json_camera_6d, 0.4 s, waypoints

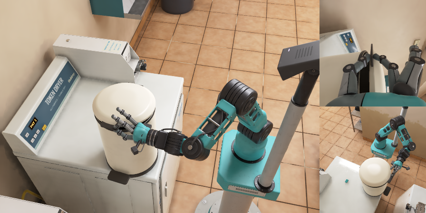R -157 80 1192, -94 -23 24, 1 -74 -68, 3, tips 0 -11 122, 19 78 115, 0 6 123, -19 80 114. Camera 1311, -3 -67 -74
{"arm": {"position": [-0.157, 0.080, 1.192], "rotation": [-0.329, 0.637, -0.697, 0.005, -0.737, -0.676], "gripper": 0.003, "thumb": [0.000, -0.011, 0.122], "index": [0.019, 0.078, 0.115], "middle": [0.000, 0.006, 0.123], "ring": [-0.019, 0.080, 0.114]}}

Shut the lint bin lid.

{"arm": {"position": [-0.157, 0.094, 1.205], "rotation": [-0.329, 0.690, -0.645, -0.018, -0.687, -0.726], "gripper": 0.003, "thumb": [0.000, -0.010, 0.122], "index": [0.019, 0.084, 0.111], "middle": [0.000, 0.007, 0.123], "ring": [-0.019, 0.082, 0.112]}}
